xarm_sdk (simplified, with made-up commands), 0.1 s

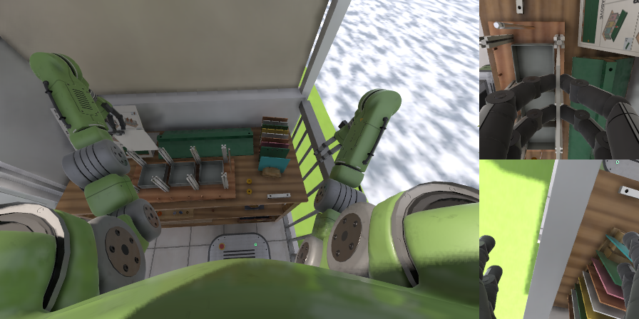R 451 -424 257, 0 0 -100, -28 96 0, 126, tips 18 -74 147, 18 74 147, -18 74 147, -18 -74 147. L 559 474 321, 0 1 -100, 100 -2 0, 0, tips 19 5 146, 18 -8 146, -18 -7 146, -18 6 146. Base. Camera 101 -3 828, 50 -3 -86, -5 -100 0
right.set_servo_cartesian([451.3, -423.6, 256.9, 180.0, 0.0, -163.5])
right.set_gripper_position(850)
right.move_thumb(18.4, -73.8, 146.7)
right.move_index(18.4, 73.7, 146.7)
right.move_middle(-18.4, 73.7, 146.7)
right.move_ring(-18.4, -73.6, 146.7)
left.set_servo_cartesian([558.6, 474.4, 321.0, 179.9, -0.4, 88.9])
left.set_gripper_position(0)
left.move_thumb(18.8, 5.3, 146.2)
left.move_index(18.4, -8.1, 146.4)
left.move_middle(-18.4, -7.3, 145.8)
left.move_ring(-18.4, 6.1, 145.9)
base.move(0.0, 0.0, 0.0)

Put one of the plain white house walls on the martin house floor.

right.set_servo_cartesian([451.3, -423.6, 257.0, 179.9, 0.0, -163.5])
left.set_servo_cartesian([559.1, 474.9, 314.1, 179.9, -0.4, 88.9])
left.move_thumb(18.7, -17.1, 132.6)
left.move_index(18.4, 26.4, 123.9)
left.move_middle(-18.4, 24.2, 124.8)
left.move_ring(-18.4, -24.2, 125.6)
base.move(0.1, 0.0, 0.0)
